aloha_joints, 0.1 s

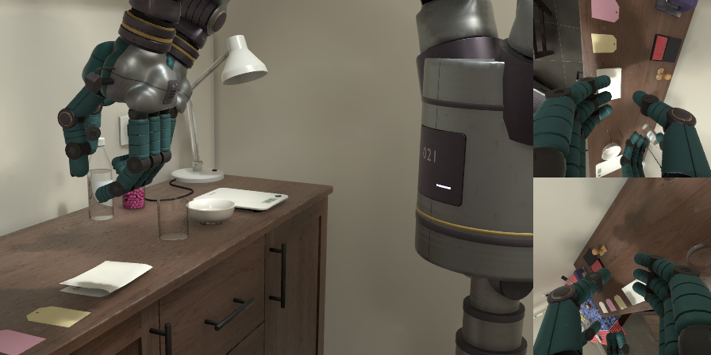R joints -34 59 -55 118 -46 -27 -130, 775 -270 209, 57 -4 -82, -82 -9 -57, 49, tips 0 -40 232, 37 37 235, 0 37 235, -37 37 235. L joints 20 64 45 93 98 -43 25, 818 -32 216, 30 -24 -92, 72 -58 39, 46, tips 0 38 232, 37 -36 235, 0 -36 234, -37 -36 235. Torso joints 241. Camera 927 1078 438, -34 -92 -21, -94 34 1
[0.341, 1.109, 0.777, 1.628, 1.714, -0.758, 0.441, 0.23, 0.000, 0.038, 0.232, 0.037, -0.036, 0.235, 0.000, -0.036, 0.234, -0.037, -0.036, 0.235, -0.592, 1.028, -0.964, 2.054, -0.796, -0.474, -2.266, 0.25, 0.000, -0.040, 0.232, 0.037, 0.037, 0.235, 0.000, 0.037, 0.235, -0.037, 0.037, 0.235, 0.241]

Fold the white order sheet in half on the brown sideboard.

done
